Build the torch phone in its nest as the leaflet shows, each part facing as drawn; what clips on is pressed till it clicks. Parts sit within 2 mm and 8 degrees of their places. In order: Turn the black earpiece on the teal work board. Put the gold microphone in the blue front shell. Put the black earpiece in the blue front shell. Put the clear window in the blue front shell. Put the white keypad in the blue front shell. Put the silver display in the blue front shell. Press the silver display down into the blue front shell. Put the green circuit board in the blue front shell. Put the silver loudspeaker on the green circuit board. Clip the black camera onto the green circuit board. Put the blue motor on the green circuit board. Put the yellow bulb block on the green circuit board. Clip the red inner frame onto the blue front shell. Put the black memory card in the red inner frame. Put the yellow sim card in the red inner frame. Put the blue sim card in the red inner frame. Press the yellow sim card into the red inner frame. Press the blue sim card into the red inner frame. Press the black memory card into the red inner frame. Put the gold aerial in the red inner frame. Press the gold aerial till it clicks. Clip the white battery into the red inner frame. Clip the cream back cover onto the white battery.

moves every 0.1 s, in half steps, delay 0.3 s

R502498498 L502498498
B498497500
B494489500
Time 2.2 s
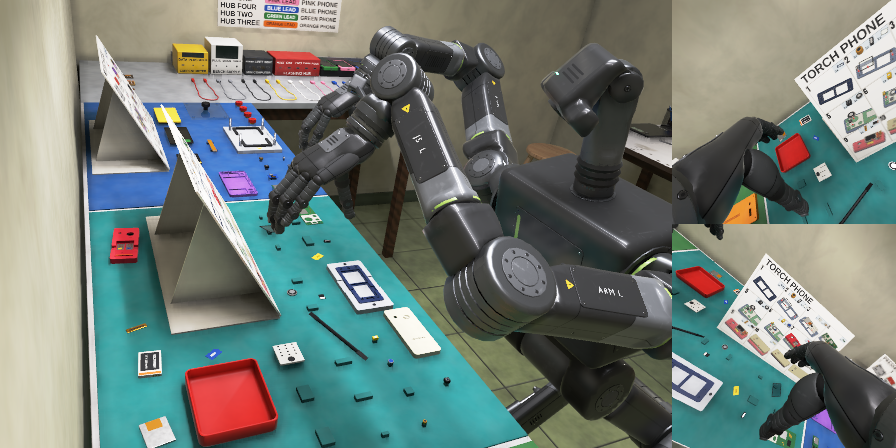C528 R507602516500600501408500461096t515488623i521606624m504606625r487607622l472604602e589562578 L505593435498600499593502537096t515512623i521394624m504394625r487393622l472396602e556583381

B488478500
B482467500
B476457500
B473450500
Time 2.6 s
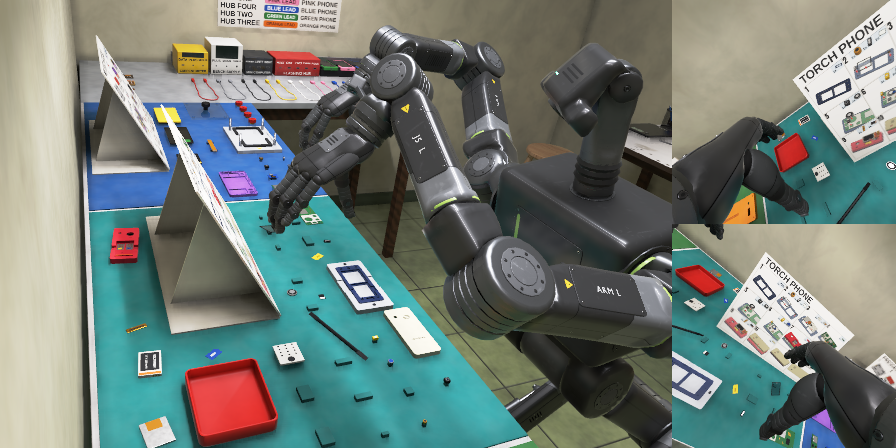C528 R507602517500600501408500461096t515488623i521606624m504606625r487607622l472604602e589562580 L505593436499600500593502537096t515512623i521394624m504394625r487393622l472396602e556583384

L502498504 B471447500
B470446500
B470447500
B472450500
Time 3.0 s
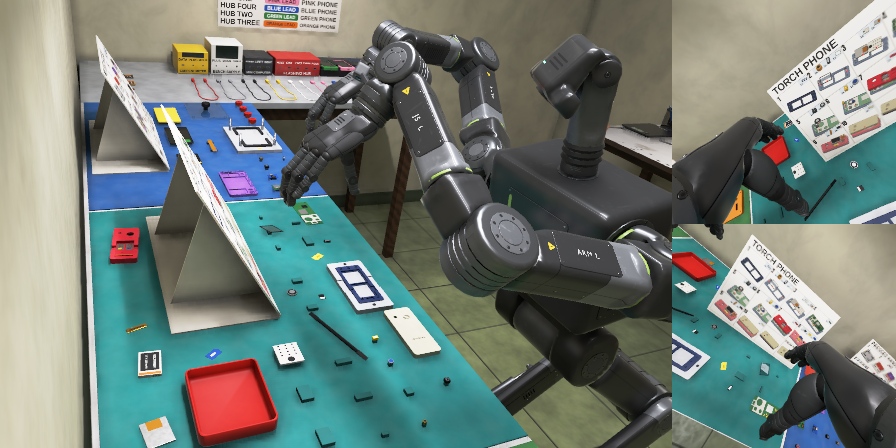C528 R510602541500600501408500461096t515488623i521606624m504606625r487607622l472604602e591563600 L508593460498600499593502537096t515512623i521394624m504394625r487393622l472396602e558583403

R504496496 B475455500
B480463500
B485472500
B491484500
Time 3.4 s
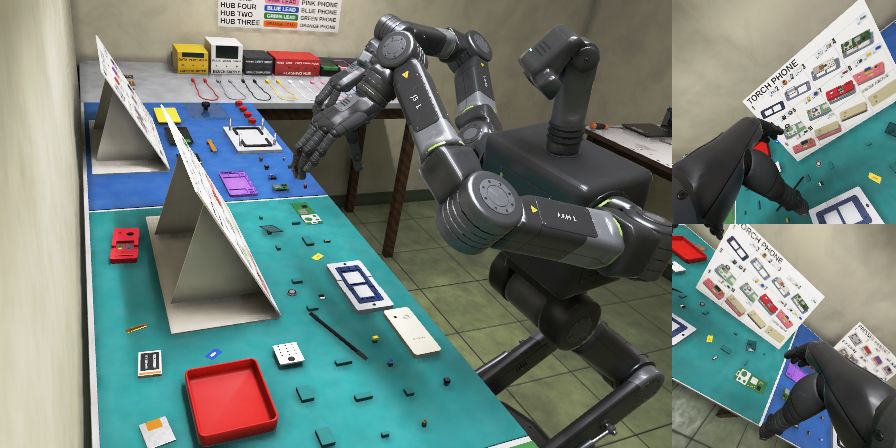C528 R513602567500600501408500461096t515488623i521606624m504606625r487607622l472604602e594562626 L510593486498600499593502537096t515512623i521394624m504394625r487393622l472396602e561583429

hold
hold
hold
hold
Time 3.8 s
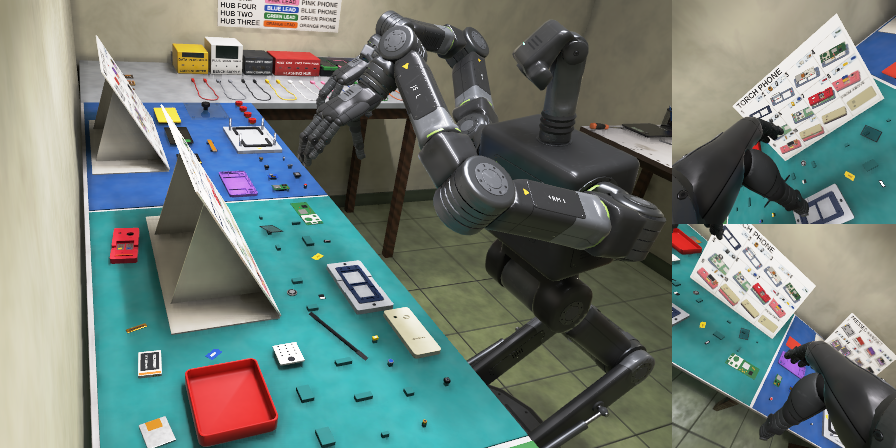C528 R514602579500600500408500461096t515488623i521606624m504606625r487607622l472604602e595562640 L512593498498600499593502537096t515512623i521394624m504394625r487393622l472396602e562584443

hold
hold
hold
hold
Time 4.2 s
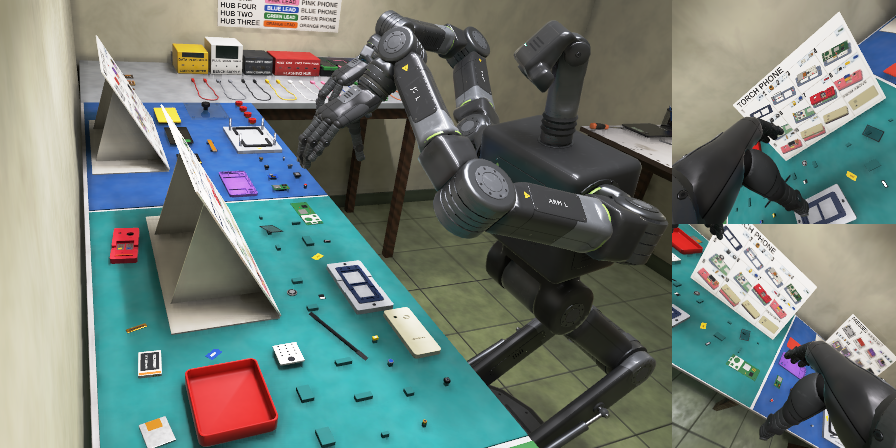C528 R514602578500600501408500461096t515488623i521606624m504606625r487607622l472604602e595562640 L511593496498600499593502537096t515512623i521394624m504394625r487393622l472396602e562583443

hold
hold
hold
R502494500 L504494500
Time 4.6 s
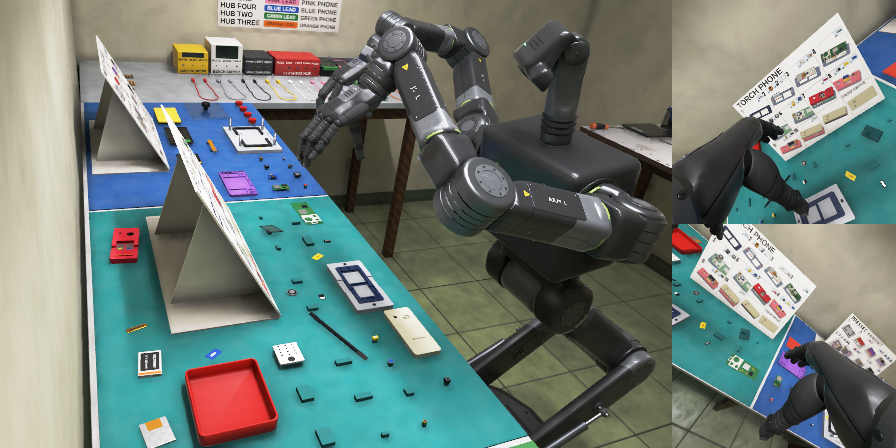C528 R514602578500600501408500461096t515488623i521606624m504606625r487607622l472604602e595562640 L511593497498600499593502537096t515512623i521394624m504394625r487393622l472396602e562583443

R504484500e491506511 L504482500e504486504
R506468500500500502500e483502519 L506466500500500502500e509472510
R506450500e479488521 L506450500e511462513
R506440500e477476515 L506440500e511458519
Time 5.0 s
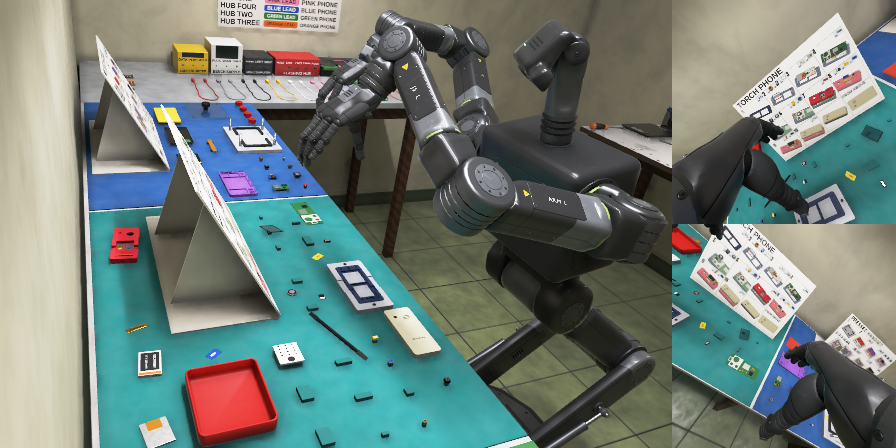C528 R514602578500600501408500461096t515488623i521606624m504606625r487607622l472604602e595562640 L511592497498600499593502537096t515512623i521394624m504394625r487393622l472396602e562583444

R504444498e479472511 L504444500e509460520
R502452496e482472509 L502454498e509466518
R500458496e486472509 L500462498e509470516
R500460498e488470509 L500462496e509468514
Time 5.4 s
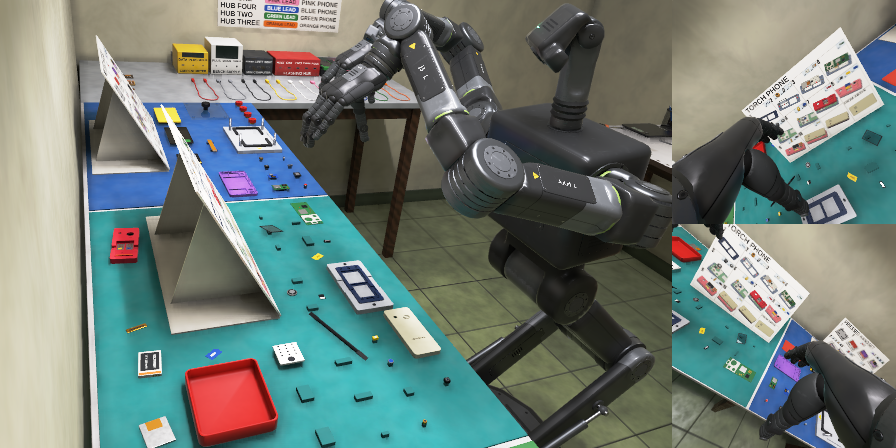C528 R514593579499600500408499461096t515488623i521606624m504606625r487607622l472604602e592560644 L512584497498600499593503537096t515512623i521394624m504394625r487393622l472396602e564576446

R500456498e486468509 L500456498e509464516
R500454498e484468507 L502454498e507464516
R500460496e482472507 L500462498500500500500e507468514
R498476496e484482507 L498478496e505478510
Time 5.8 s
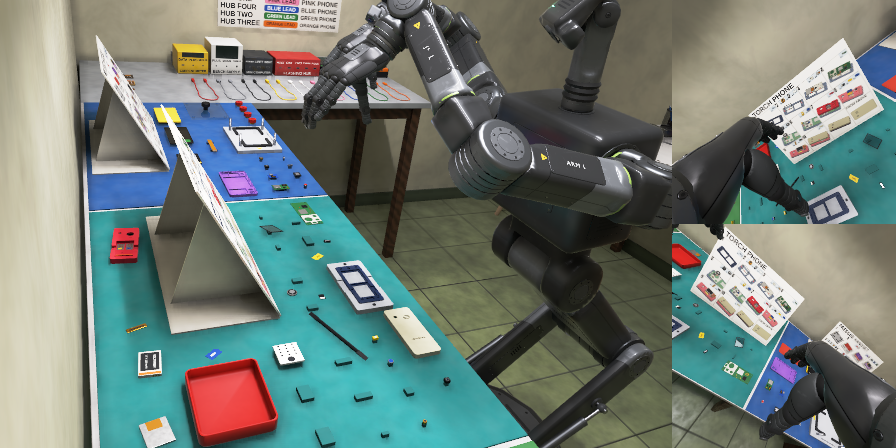C528 R514584578499600501408499461096t515488623i521606624m504606625r487607622l472604602e589554645 L512574497498600499593502537096t515512623i521394624m504394625r487393622l472396602e566570448

R498490496500500498500e486496505 L498492496
Re492506500
hold
hold
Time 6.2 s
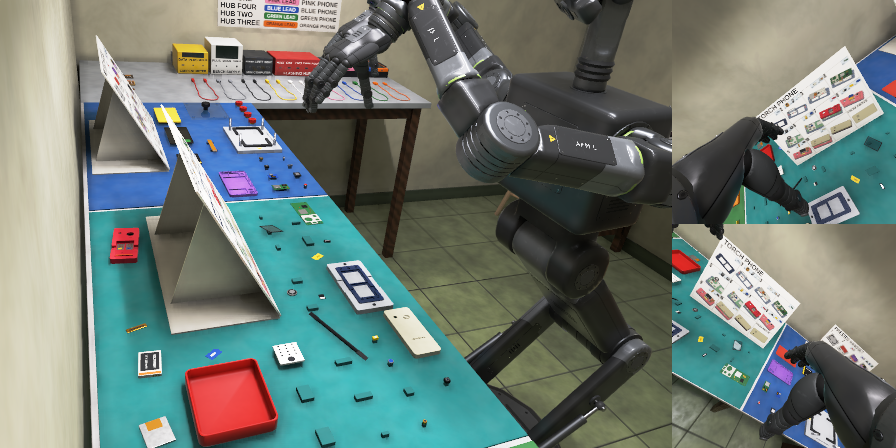C528 R514577578499600501408499461096t515488623i521606624m504606625r487607622l472604602e586548647 L512568497498600499593502537096t515512623i521394624m504394625r487393622l472396602e568563450

L504494498500500500500
E501500
E514505
E541515
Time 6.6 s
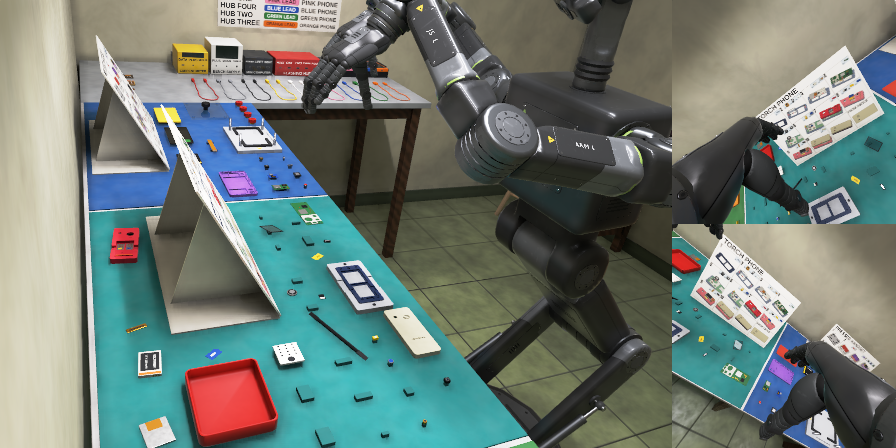C528 R514577578500600501408500461096t515488623i521606624m504606625r487607622l472604602e584549647 L511568497498600499593502537096t515512623i521394624m504394625r487393622l472396602e568564450

E572526
E591533
E589532
E564523
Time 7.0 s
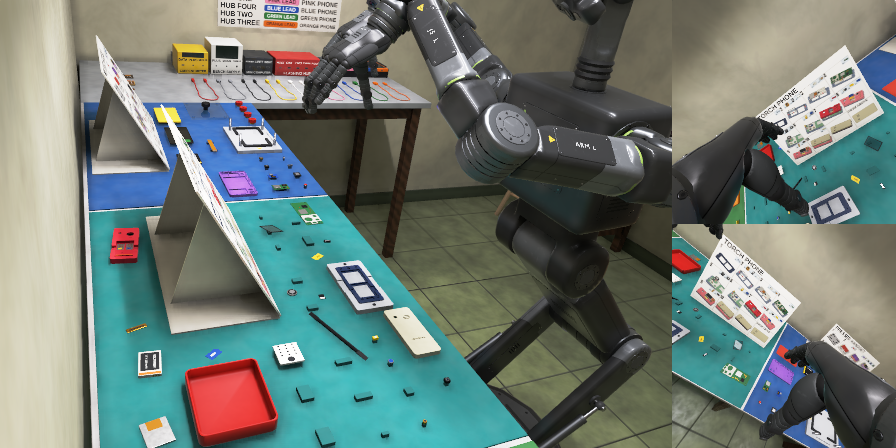C528 R514577578500600501408500461096t515488623i521606624m504606625r487607622l472604602e585549647 L511568497498600499593502537096t515512623i521394624m504394625r487393622l472396602e568564450

hold
hold
hold
hold
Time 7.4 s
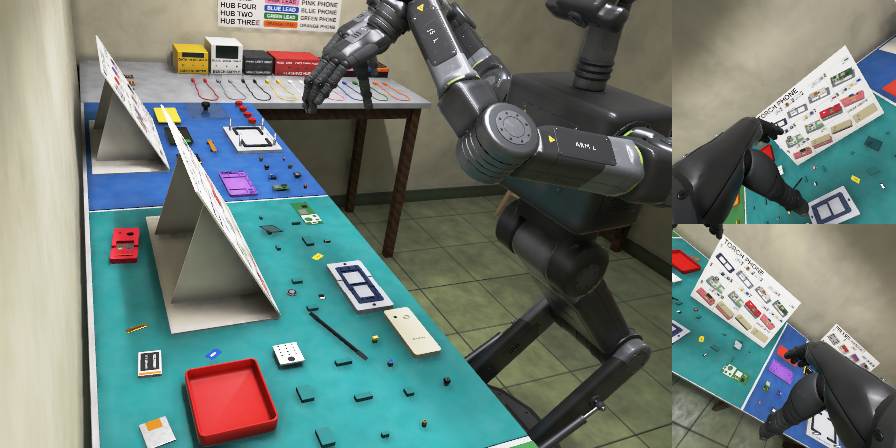C528 R514577578500600501408500461096t515488623i521606624m504606625r487607622l472604602e585549647 L511568497498600499593502537096t515512623i521394624m504394625r487393622l472396602e568564450

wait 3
Lm500503500
Li498500500m500520498r500513502l500503502
Li496500500m500547483r501546492l502524507
Li495500500m502556459r502562468l506556494
Lm502541454r502551450l507562465
